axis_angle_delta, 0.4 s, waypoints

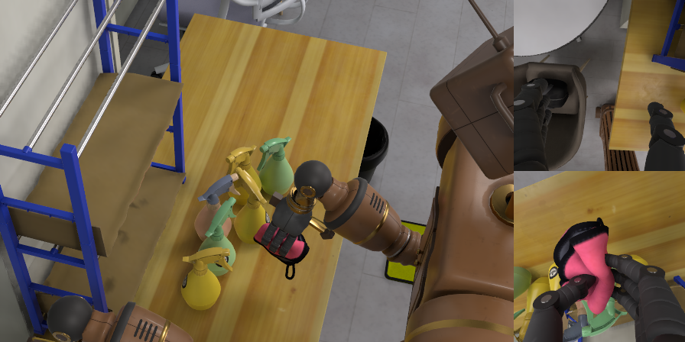R 434 -210 183, 23 1 -97, 21 97 6, 12, tips 0 -13 143, 23 12 145, 0 17 147, -23 12 145. L 699 236 223, 0 0 -100, 0 -100 0, 126, tips 0 76 145, 23 -74 147, 0 -74 147, -23 -74 147. Camera 278 818 1640, 13 -63 -76, -97 -25 4

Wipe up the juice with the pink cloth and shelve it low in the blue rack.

right position: 2.6 0.1 6.4; rotation: 0.29 -0.75 -0.59 12.9; gripper: 0.0; thumb: 0.0 1.7 -0.8; index: 0.0 -0.7 -0.3; middle: 0.0 -1.4 -0.4; ring: 0.0 -0.7 -0.3
left position: 0.0 0.0 0.0
